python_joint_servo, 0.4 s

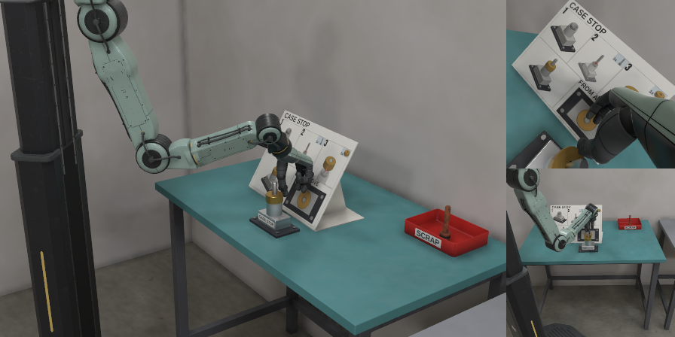R joints -4 12 98 26 -83 -43, 597 142 109, 0 0 -100, 64 77 0, 45, tips 24 30 148, 30 94 150, 8 95 150, -13 49 80. Torso joints 783. Base. Camera 744 -1778 907, -13 93 -35, 99 14 -1
arm.servo_j([-0.074, 0.209, 1.713, 0.454, -1.456, -0.753])
arm.gripper.move(0.045)
arm.move_thumb(0.024, 0.030, 0.148)
arm.move_index(0.030, 0.094, 0.150)
arm.move_middle(0.008, 0.095, 0.150)
arm.move_ring(-0.013, 0.049, 0.080)
torso.move(0.783)
base.move(0.000, 0.000, 0.000)

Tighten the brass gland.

arm.servo_j([0.016, 0.161, 1.776, 0.522, -1.543, -0.892])
arm.gripper.move(0.061)
arm.move_thumb(0.015, 0.014, 0.149)
arm.move_index(0.030, 0.095, 0.150)
base.move(0.000, 0.000, -0.001)
